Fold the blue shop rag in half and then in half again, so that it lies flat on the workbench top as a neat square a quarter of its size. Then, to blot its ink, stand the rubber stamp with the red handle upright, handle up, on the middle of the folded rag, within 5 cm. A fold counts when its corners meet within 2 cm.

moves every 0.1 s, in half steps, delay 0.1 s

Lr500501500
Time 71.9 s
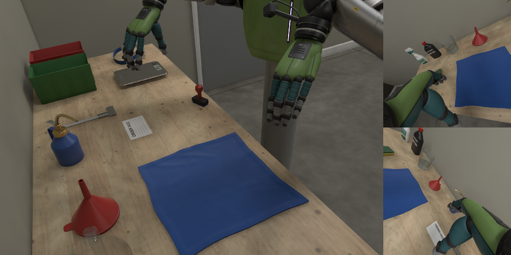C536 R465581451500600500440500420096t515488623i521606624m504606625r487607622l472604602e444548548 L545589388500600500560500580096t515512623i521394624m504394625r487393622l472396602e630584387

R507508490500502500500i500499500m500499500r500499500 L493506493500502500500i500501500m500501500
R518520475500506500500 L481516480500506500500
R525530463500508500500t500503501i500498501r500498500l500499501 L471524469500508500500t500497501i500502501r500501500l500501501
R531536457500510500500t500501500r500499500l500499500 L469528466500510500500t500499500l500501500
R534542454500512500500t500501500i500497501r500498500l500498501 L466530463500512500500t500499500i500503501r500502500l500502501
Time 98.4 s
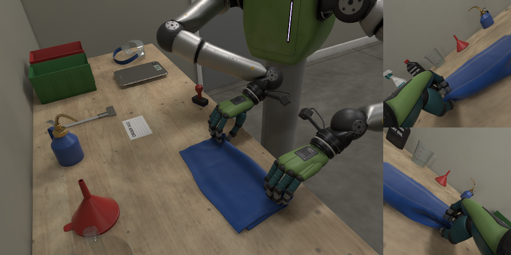C536 R513638425468593484416465459025t514527625i521567626m504567625r488567622l472570609e477577480 L540638370467593484584537541024t515473624i521434625m504434625r488433622l472431610e659597405

R497494500508500485500t500499500i500501500m500501500r500501500l500501500 L499492499509500483500t500502500i500498500m500498500r500498500l500498500
R497494500508500485500t500494500i500506500m500506500r500506500l500506500 L499492499509500483500t500507500i500494500m500494500r500493500l500494500
R499492499508500485500t500490500i500510500m500510500r500510500l500510500 L499492499508500485500t500510500i500491500m500490500r500490500l500491500
R499492499506500486500t500489500i500511500m500511500r500511500l500511500 L497492500506500486500t500510500i500490500
R499494499505500490500l500507500 L497492500505500490500l500493499
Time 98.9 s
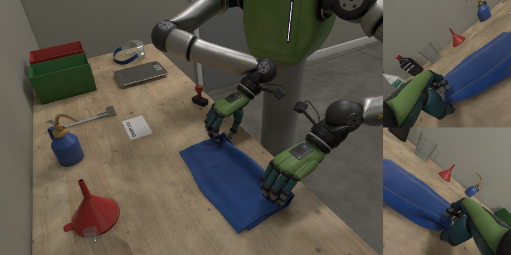C536 R513636425482598491412480458043t515518625i521576626m504576626r487577622l472579609e472577484 L540636370481598491588521543044t515483625i521424625m504423625r488422622l472421610e653595401

hold
hold
hold
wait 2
L501500501501500499500
R503498503500500497500 L504500502502500496500
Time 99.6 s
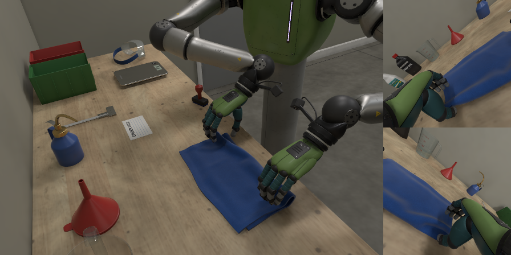C536 R513635425484598493411483457053t515513625i521581626m504581625r487581622l472583609e472577485 L540635370484598492588518543052t514487624i521419625m504419625r488419622l472416609e653595401

R507498504503500494500 L507500502502500496500
R510500505503500494500 L510500505502500496500
R510500505503500494500 L510500505503500494500
R510500505503500494500 L510500505503500492500
R507502504503500494500 L508500503503500492500
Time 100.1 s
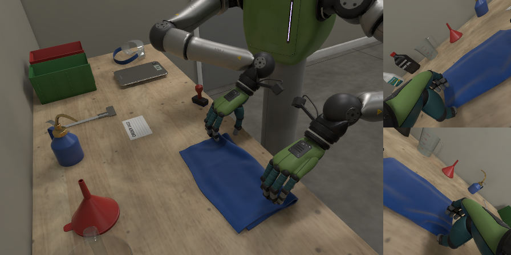C536 R515635426489599495411488457053t515513625i521581626m504581625r487581622l472583609e472578485 L542635371489599495589513543052t514487624i521419625m504419625r488419622l472416609e653594400

R508502503503500492500 L508500503504502493500
R508502503505500490500 L508502503504500493500
R508506503505500490500 L507504504503500492500
R506508503505500490500 L506508503505500490500
R501508501505500490500 L503508500505500490500
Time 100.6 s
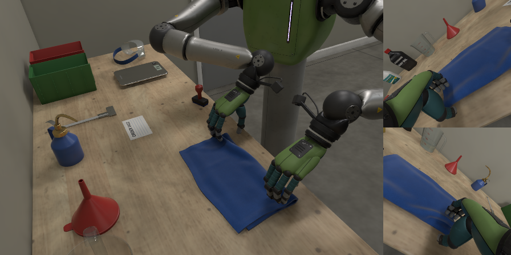C536 R518636427497600498410497457053t515513625i521581626m504581625r487581622l472583609e471580486 L545636372496600498590504543052t514487624i521419625m504419625r488419622l472416609e652593399

R500508500504500493500 L501508501505500490500
R500508500503500494500 L501508501
L500506500500500497500
R500504500 L499504499
R500504500 L499504499
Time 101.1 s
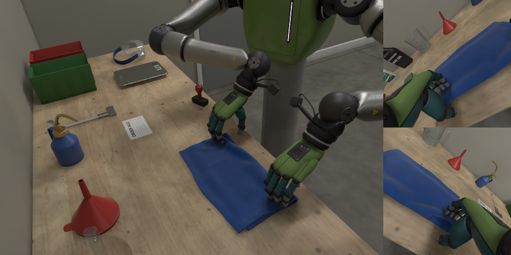C536 R518638428502600501410503457053t515513625i521581626m504581625r487581622l472583609e470581488 L545638372502600501590498544052t514487624i521419625m504419625r488419622l472416609e650595399

R500504500
R500504500 L501502501
R500504500 L501502501
R500504500 L500504500
R500504500 L500504500
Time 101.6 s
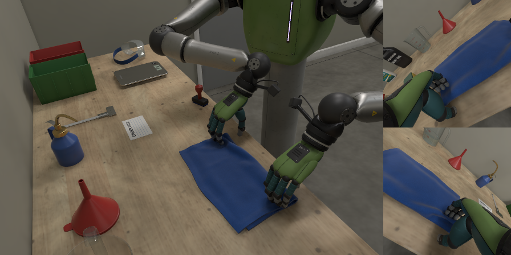C536 R518639428502600501410502457053t515513625i521581626m504581625r487581622l472583609e470582488 L545639372502600500590498543052t514487624i521419625m504419625r488419622l472416609e650595399

R500504500 L500504500
L500504500
R500504500 L500504500
Re500494497 L500504500
R501504501 L500504500
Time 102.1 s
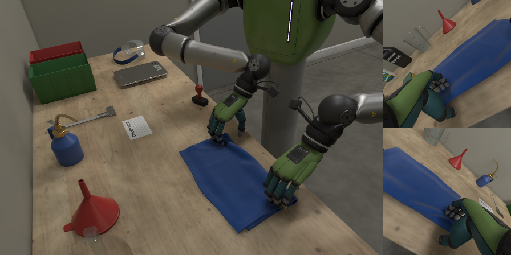C536 R518640428502600501410502457053t515513625i521581626m504581625r487581622l472583609e470582487 L545640372502600500590498543052t514487624i521419625m504419625r488419622l472416609e650595399

R500504500 L500506500
R500506500 L500506500m500499501
R500500500 L500500500
hold
Li501500500
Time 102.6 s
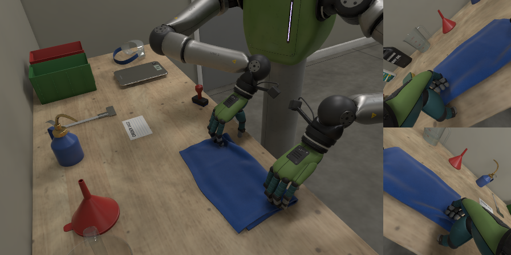C536 R518640428502600501410502457053t515513625i521581626m504581625r487582622l472583609e470582487 L545640372502600500590498544053t514487624i521419625m504419625r488419622l472416609e650595399

hold
Lm501499500
Li500499500
hold
R503502500 L501500501
R504500502i500500499m501500500 L503500503
R504500502i500499499 L504502502
R504502502 L504502502i500500501m499500500
R506502503 L506502503i500501501
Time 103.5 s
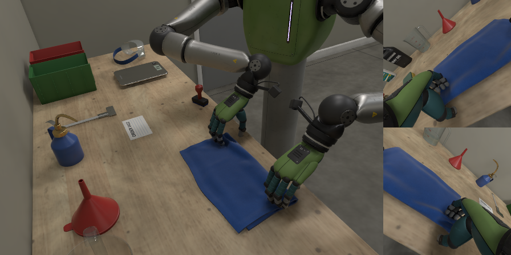C536 R519640428502600501410502457053t515513625i521581625m505581625r487582622l472583609e471582487 L546640373502600500590498543054t514487624i521418625m505418625r488419622l472416609e650595399

R506500503 L506502503
R504500502i500500501m499499500 L504500502
R504502502 L504500502
R504502502 L506502500i500502499m500501500
R506502503i500499500 L506502500
